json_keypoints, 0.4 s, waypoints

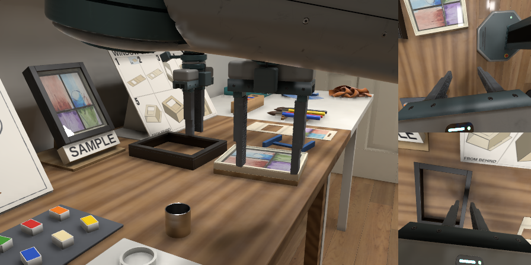R 727 -126 51, 0 0 -100, -5 -100 0, 34. L 424 150 95, 0 0 -100, -100 -10 0, 80. Base. Camera 243 695 297, 48 -84 -26, -87 -49 -1
{"right": {"points": [727.2, -126.1, 171.1, 728.5, -99.1, 51.2, 725.8, -152.6, 51.1]}, "left": {"points": [424.0, 150.3, 214.6, 374.5, 145.1, 94.6, 473.6, 154.8, 94.6]}, "base": [0.0, 0.0, 0.000]}

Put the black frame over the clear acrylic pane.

{"right": {"points": [727.4, -126.5, 157.7, 728.9, -99.5, 37.7, 726.0, -152.9, 37.6]}, "left": {"points": [424.6, 149.4, 214.8, 375.0, 144.1, 94.8, 474.2, 153.9, 94.9]}, "base": [0.2, -0.2, 0.000]}
